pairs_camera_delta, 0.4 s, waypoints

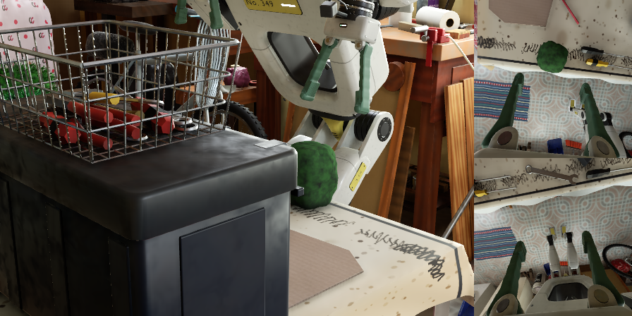R -94 -332 1755, 1 95 30, -67 -22 71, 124. L 184 -109 1368, -22 97 11, -64 -23 73, 124. Camera 496, -1 -95 -30

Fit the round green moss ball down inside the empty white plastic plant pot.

R: position x=+0 y=+0 z=-1 rotation rx=+0.1 ry=+0.0 rz=+0.1 | L: position x=-22 y=+50 z=-16 rotation rx=-14.0 ry=-2.1 rz=+17.3
